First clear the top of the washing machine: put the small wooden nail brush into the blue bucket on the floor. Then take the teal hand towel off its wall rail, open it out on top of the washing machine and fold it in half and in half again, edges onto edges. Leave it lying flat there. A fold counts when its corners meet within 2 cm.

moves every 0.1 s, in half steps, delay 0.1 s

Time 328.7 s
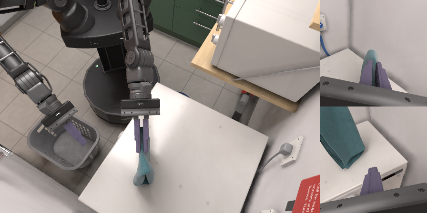C564 R433712316556561444430500429000e343646417 L487677299504542410400500496009e473629443

hold
hold
hold
hold
hold
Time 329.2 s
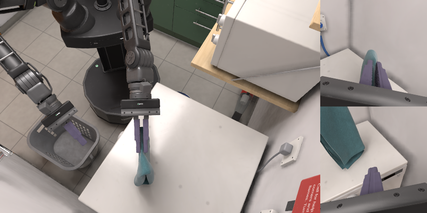C564 R433712316556561444430500429000e343646417 L487677299504542410400500496009e473629443

hold
hold
L501500504
L501504504
L500508502
L503512504498500502500
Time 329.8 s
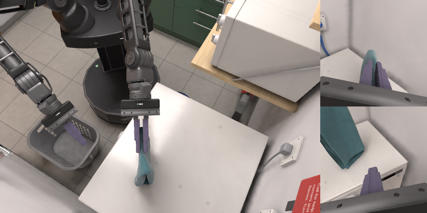C564 R433712316556561444430500429000e343646417 L487678299504542410400500496009e473629443

L505518503
L507518503
L507518503
L509512505
L507508505
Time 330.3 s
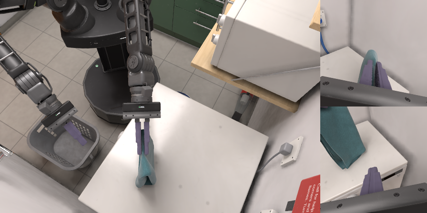C564 R433712316557561444430500429000e343646417 L488683299504542409400500496009e478630442

L507504503
hold
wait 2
L501498504
hold
hold
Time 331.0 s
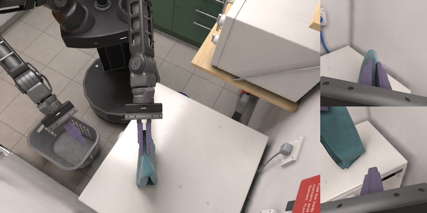C564 R433712316556561444430500429000e343646417 L489684299503542409400499496009e481630442

L498492502501500504500
L494484503500500510500
L490472504499500518500
L488462502499500529500
L482458501498500535500
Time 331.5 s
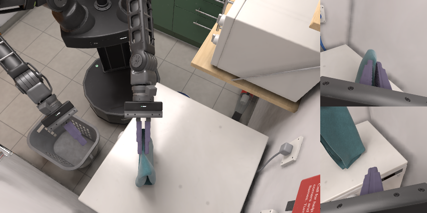C564 R433712316556561444430500429000e343646417 L487680299499542409401489496009e480629442

L476462502499500539500
L472468501499500541500
L466476502497500541500
L464484502497500541500
L462490501497500541500
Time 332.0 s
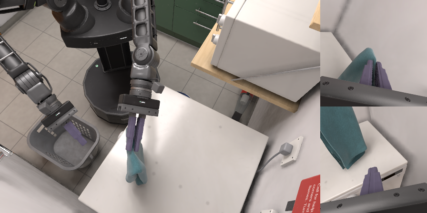C564 R433712316557561444430500429000e343646417 L479672298485538409412453495009e483628444

L460490501497502541500
L462490501497502541500
L464492502499500541500
L466496502499500539500
L474500502497502531500
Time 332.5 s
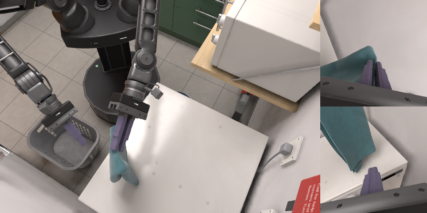C564 R433712316556561444430500429000e343647417 L468670298472528408437423496009e492630443

L486506502498502523500
L505510503499500516500
L519514505
L529516505499500504500e505506495
L535516504
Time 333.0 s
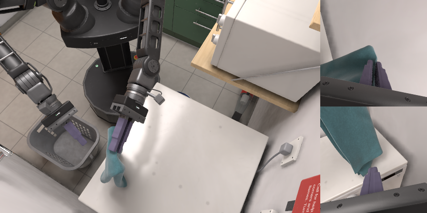C564 R433712316556561444430500429000e343646417 L468674298467522408450414498009e494632441

L539514505
L543512505
L543508505
L543508505
L543508505
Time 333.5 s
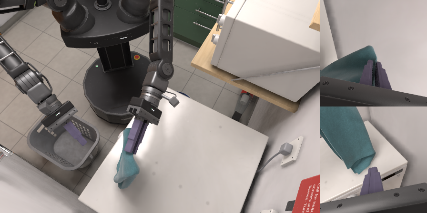C564 R433712316556561444430500429000e343646417 L479678298467521408450413498009e498633441

L543508505
L538506506
L531504505
L523502504
L515502504
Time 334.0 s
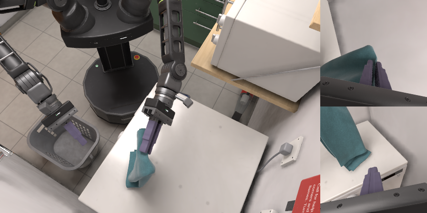C564 R433712316556561444430500429000e343646417 L489680299467521408450413498009e502635441

L507500503
hold
hold
hold
hold
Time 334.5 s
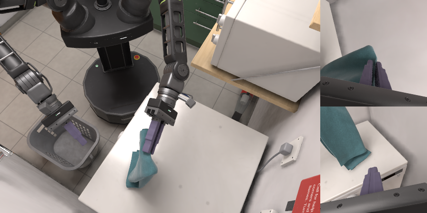C564 R433712316556561444430500429000e343646417 L490680299467521408450413498009e503636441

hold
hold
hold
hold
hold
hold
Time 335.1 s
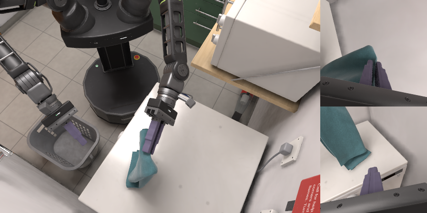C564 R433712316556561444430500429000e343646417 L490680299467521408450413498009e503636441

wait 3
L498494502499500506500
L492488503500500512500
L486480502499500518500
L482474501498500527500
L476474502498500535500
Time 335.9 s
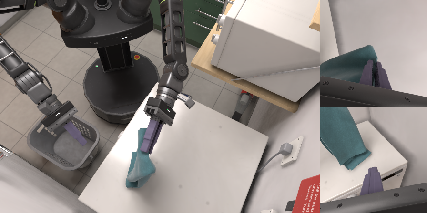C564 R433712316556561444430500429000e343646417 L489678299466518408458409498009e504636441

L472474501497500541500
L470478501497500541500e498510490
L468484501497500541500
L466490502497500541500
L466494502497500541500
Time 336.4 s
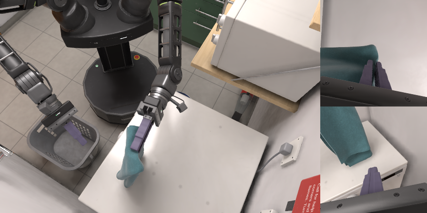C564 R433712316556561444430500429000e343646417 L480672298462503408493400499009e504637440

L466496502497500541500
L466496502497500541500
L468498501497500541500
L472498501499500539500
L482502501499500531500
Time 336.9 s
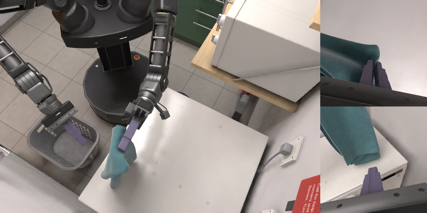C564 R433712316556561444430500429000e343646417 L471672298464486408532405501009e504642436

L494506503498500523500
L509514505498500514500
L523514504499500508500
L531514505e508512497
L537514504e508512497
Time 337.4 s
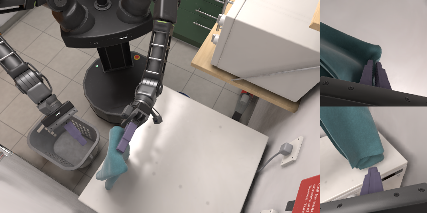C564 R433712316556561444430500429000e343646417 L471675298467479408550413502009e505647434

L539514503
L541512505
L543512505
L543514505
L543514505
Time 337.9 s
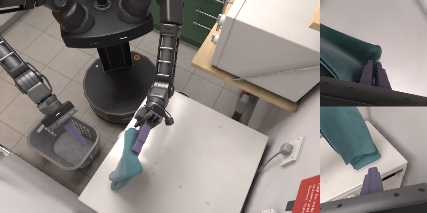C564 R433712316556561444430500429000e343646417 L482679298467479408550413502009e509650434

L541512505
L537510504
L531508505
L523506504
L515502504
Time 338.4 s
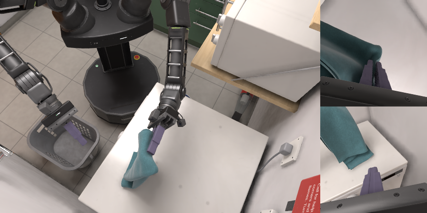C564 R433712316556561444430500429000e343646417 L492683299467479408550413502009e513653434

hold
L500498502
L500498502
hold
hold
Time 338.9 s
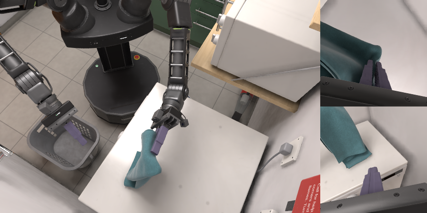C564 R433712316556561444430500429000e343646417 L494684299467479408550413502009e514654434

hold
hold
hold
hold
hold
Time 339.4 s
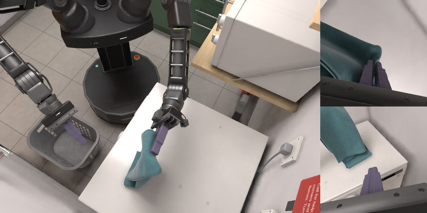C564 R433712316556561444430500429000e343646417 L494684299467479408550413502009e514654434

hold
hold
hold
L498496502499500496500
L498496502498500490500
L496494503499500484500
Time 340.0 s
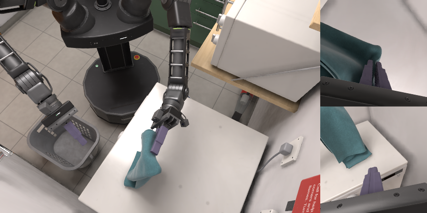C564 R433712316556561444430500429000e343646417 L494684299467480408547412502009e514653434

L494492503502500475500e486480502
L492492503502500467500
L490492502502500463500
L492492501501500461500
L490492502501500461500
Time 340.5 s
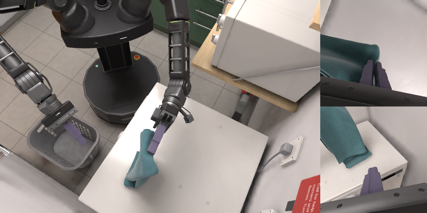C564 R433712316556561444430500429000e343646417 L492682299462491408521402501009e511648436

L492492503501500461500
L492492503501500461500
L494492503503500461500
L492492503503500461500
L494492503501500459500
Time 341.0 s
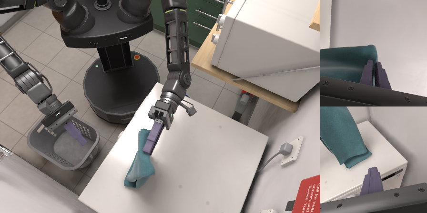C564 R433712316556561444430500429000e343646417 L490681299462507408483402499009e507641438

L494494503501500461500
L494492501501500461500e472482505
L494492501501500461500
L494492503501500461500
L496494503501500461500
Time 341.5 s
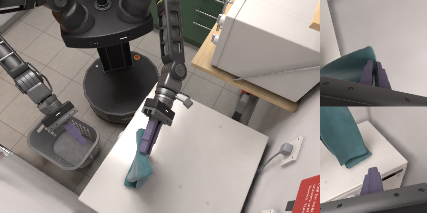C564 R433712316556561444430500429000e343646417 L488679299467522408447415498009e501635440

L494496503501500461500
L494494503501498461500
L494494503501498461500
L496494503501500461500
L496496503501500461500
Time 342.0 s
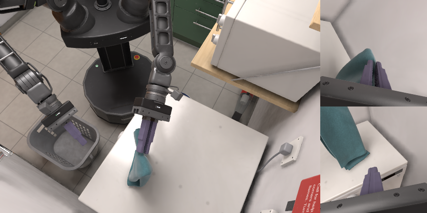C564 R433712316556561444430500429000e343646417 L486678299479534408419441497008e495631442

L497498505502500463500
L497496505502500465500
L498496502501498471500
L498496502501498480500
L501496504502500486500
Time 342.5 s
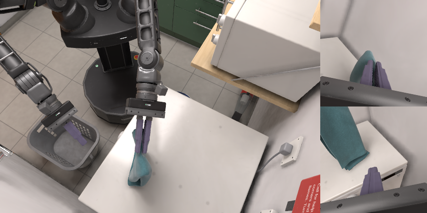C564 R433712316556561444430500429000e343646417 L485678299491540409405469496008e485629443

hold
hold
hold
hold
hold
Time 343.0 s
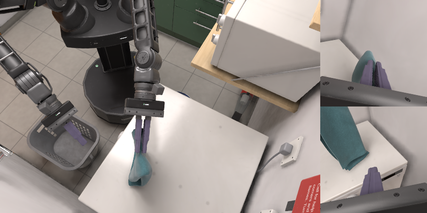C564 R433712316556561444430500429000e343646417 L485677299492541409404474496008e482629443

hold
hold
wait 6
R503500506
R510502509
R520506511502500502500e509506490
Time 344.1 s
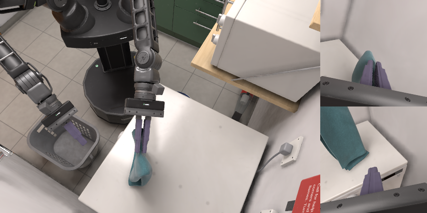C564 R433712316556561444430500429000e343646417 L485677299492541409404474496008e482629443

R527512514503498504500e507514485
R531516515503498506500e511514482
R534522521503500508500e515514481
R532528523504500510500e515516481
R526532522502502512500e515520479
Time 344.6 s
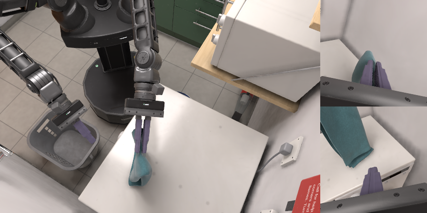C564 R441716319554564446431499428000e346649414 L485677299492541409404474496008e482629443

R526532520498504514500e516522477
R525528514494506513500e518524477
R528518507491510510500e521522478
R533506500487512506500e524526476
R536492496480512503500e524528476
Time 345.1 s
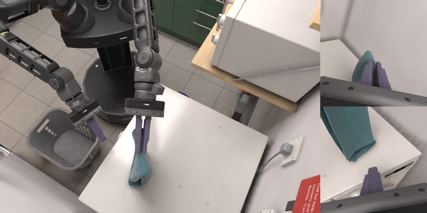C564 R448725323544569442428489432000e350654408 L485678299492541409404473496008e482629443

R535480492476514500500e523528478
R531468489473516495500
R533456490469516487500
R535444494468516481500
R538434499468512477500e520528484
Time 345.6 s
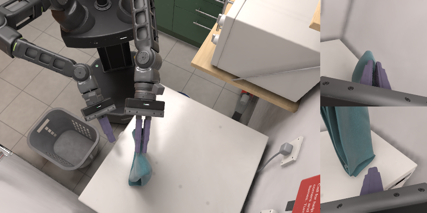C564 R457718320537552423419478446000e356662403 L485677299492541409404473496008e482629443

R538426506467510473500e518524487
R537424512468508469500e516528487
R533426517472504468500e514526489
R528430520475502470500e513522492
R522436521479500473500e513516494
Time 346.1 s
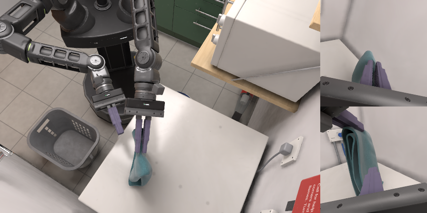C564 R467699322538518409410488459000e360668399 L486677299492541409404473496008e482629443

R518450521484500478500
R513462516487500484500
R508474511492500489500
R503488508497500494500
R501496504498500498500
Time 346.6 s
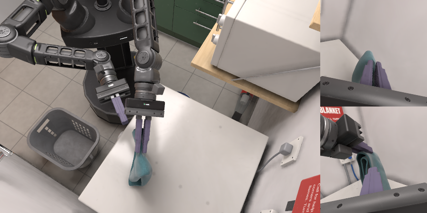C564 R472687326540498408408500460000e362672398 L486677299492541409404473496008e482629443

hold
hold
hold
hold
R502498500497500496519
R505496495497500492536
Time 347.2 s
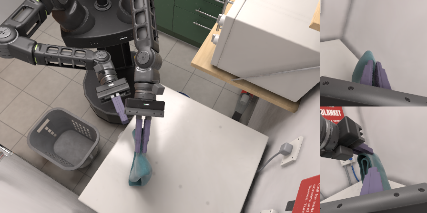C564 R472686326540496408408500460000e362672398 L486677299492541409404473496008e482629443

R509494490494502489500
R510494488491504485500
R511494484491504483500
R511492482491504483500
R511494484494504487500
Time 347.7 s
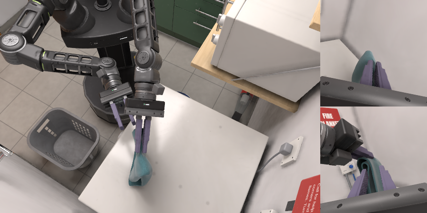C564 R474685322536485408408510463034e367679396 L486677299492541409404473496008e482629443

R508496486495502493500
R506498489497500496500
R505498491
R503498495
R502498498
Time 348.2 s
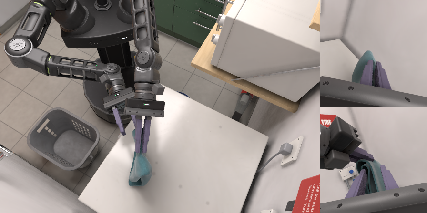C564 R476685318534481408408514463036e371683395 L486677299492541409404473496008e482629443

hold
hold
hold
R500498500
R499496496
R501496492
